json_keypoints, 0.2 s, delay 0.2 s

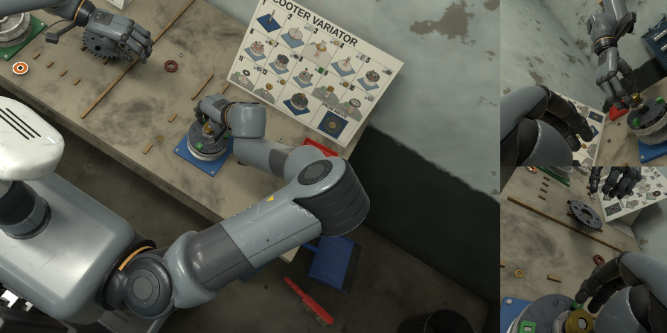R 494 -56 131, 1 0 -100, 42 91 0, 44, tips 16 16 124, 26 77 125, 6 77 125, -13 40 66. L 519 190 186, 16 -51 -84, -25 81 -54, 31, tips 17 -23 123, 26 -70 124, 6 -71 125, -15 -71 121. Base. Camera 23 -277 1106, 41 7 -91, 52 -84 17
{"right": {"points": [493.4, -56.0, 251.2, 480.8, -85.7, 131.2, 507.7, -27.2, 131.2], "thumb": [16.2, 16.3, 123.7], "index": [26.3, 77.1, 125.1], "middle": [5.6, 77.3, 125.1], "ring": [-13.1, 40.1, 66.2]}, "left": {"points": [499.9, 252.0, 287.2, 512.9, 210.9, 172.3, 525.6, 169.7, 199.9], "thumb": [16.8, -22.8, 123.5], "index": [25.7, -70.4, 124.4], "middle": [5.6, -70.6, 124.8], "ring": [-14.7, -71.1, 121.1]}, "base": [0.0, 0.0, 0.000]}

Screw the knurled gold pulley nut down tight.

{"right": {"points": [495.0, -57.1, 251.3, 498.9, -89.1, 131.4, 491.1, -25.5, 131.2], "thumb": [16.3, 16.6, 123.7], "index": [26.5, 76.2, 125.1], "middle": [5.6, 77.3, 125.0], "ring": [-13.4, 40.9, 65.5]}, "left": {"points": [499.9, 251.3, 287.3, 512.9, 210.2, 172.5, 525.5, 169.3, 199.8], "thumb": [16.7, -22.8, 123.5], "index": [25.8, -69.8, 124.3], "middle": [5.6, -70.4, 124.8], "ring": [-15.1, -71.0, 121.1]}}
